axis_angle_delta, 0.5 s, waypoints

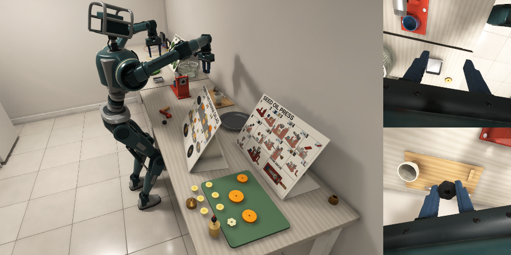R 562 -178 222, 0 0 -100, -24 97 0, 28. L 345 186 289, 0 0 -100, -98 20 0, 62. Base. Camera -256 -1481 785, 38 74 -55, 87 -49 -5

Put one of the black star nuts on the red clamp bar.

right position: -8.1 14.7 0.5; rotation: 0.00 0.01 1.00 29.9; gripper: 2.2
left position: 0.0 0.0 0.0
